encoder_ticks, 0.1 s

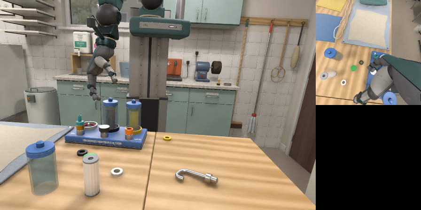R joints 20 55 110 1 109, 545 -153 213, 56 40 -73, -37 -67 -65, 83, tips 15 -2 124, 21 95 126, 4 95 125. Torso joints 980. Base. Camera 1137 -35 325, -96 9 -26, 8 100 5
2281,2672,3300,2064,3293,83,15,-2,124,21,95,126,4,95,125,980,0,0,2048

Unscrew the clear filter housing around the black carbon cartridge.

2288,2632,3368,2094,3542,82,15,-2,124,21,95,126,4,95,125,980,0,0,2048
